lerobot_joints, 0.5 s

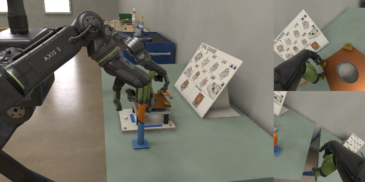R joints 83 88 -52 123 78 -91 47, 394 -401 248, 1 0 -100, 97 -26 1, 41, tips 15 9 124, 15 85 126, 7 44 74, -10 40 66, -22 39 60. L joints 93 23 -92 94 57 -79 76, 561 37 118, 0 0 -100, -100 -1 0, 37, tips 14 -22 124, 25 -78 126, 6 -71 125, -10 -40 64, -21 -39 59. Torso joints 394. Base. Camera 318 -952 517, 14 92 -37, 99 -14 2
{"right_j1.pos": 82.6, "right_j2.pos": 87.8, "right_j3.pos": -51.7, "right_j4.pos": 122.6, "right_j5.pos": 78.3, "right_j6.pos": -90.9, "right_j7.pos": 46.6, "right_grip.pos": 42, "right_thumb_x.pos": 14.8, "right_thumb_y.pos": 8.5, "right_thumb_z.pos": 124.5, "right_index_x.pos": 14.6, "right_index_y.pos": 84.7, "right_index_z.pos": 125.5, "right_middle_x.pos": 6.5, "right_middle_y.pos": 43.7, "right_middle_z.pos": 74.3, "right_ring_x.pos": -9.7, "right_ring_y.pos": 40.4, "right_ring_z.pos": 65.9, "right_little_x.pos": -21.6, "right_little_y.pos": 39.3, "right_little_z.pos": 59.8, "left_j1.pos": 93.2, "left_j2.pos": 22.5, "left_j3.pos": -91.8, "left_j4.pos": 93.9, "left_j5.pos": 56.8, "left_j6.pos": -78.6, "left_j7.pos": 75.8, "left_grip.pos": 39, "left_thumb_x.pos": 14.5, "left_thumb_y.pos": -22.3, "left_thumb_z.pos": 124.4, "left_index_x.pos": 24.7, "left_index_y.pos": -78.3, "left_index_z.pos": 125.9, "left_middle_x.pos": 6.1, "left_middle_y.pos": -71.1, "left_middle_z.pos": 125.1, "left_ring_x.pos": -9.6, "left_ring_y.pos": -40.1, "left_ring_z.pos": 64.0, "left_little_x.pos": -21.2, "left_little_y.pos": -39.2, "left_little_z.pos": 59.4, "t1.pos": 393.6, "forward.pos": 0.0, "left.pos": 0.0, "turn_left.pos": 0.0}

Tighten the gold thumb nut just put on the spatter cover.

{"right_j1.pos": 82.6, "right_j2.pos": 87.5, "right_j3.pos": -51.6, "right_j4.pos": 122.8, "right_j5.pos": 78.1, "right_j6.pos": -91.2, "right_j7.pos": 46.9, "right_grip.pos": 42, "right_thumb_x.pos": 14.2, "right_thumb_y.pos": 8.7, "right_thumb_z.pos": 124.5, "right_index_x.pos": 14.7, "right_index_y.pos": 84.8, "right_index_z.pos": 125.5, "right_middle_x.pos": 6.5, "right_middle_y.pos": 43.7, "right_middle_z.pos": 74.4, "right_ring_x.pos": -9.7, "right_ring_y.pos": 40.4, "right_ring_z.pos": 66.0, "right_little_x.pos": -21.4, "right_little_y.pos": 39.3, "right_little_z.pos": 60.0, "left_j1.pos": 92.1, "left_j2.pos": 20.2, "left_j3.pos": -90.4, "left_j4.pos": 85.8, "left_j5.pos": 57.4, "left_j6.pos": -76.3, "left_j7.pos": 70.1, "left_grip.pos": 34, "left_thumb_x.pos": 14.0, "left_thumb_y.pos": -22.0, "left_thumb_z.pos": 124.5, "left_index_x.pos": 23.7, "left_index_y.pos": -70.9, "left_index_z.pos": 125.0, "left_middle_x.pos": 6.4, "left_middle_y.pos": -69.6, "left_middle_z.pos": 125.0, "left_ring_x.pos": -9.6, "left_ring_y.pos": -40.1, "left_ring_z.pos": 66.0, "left_little_x.pos": -20.9, "left_little_y.pos": -39.3, "left_little_z.pos": 59.6, "t1.pos": 393.3, "forward.pos": -0.1, "left.pos": 0.2, "turn_left.pos": 0.0}
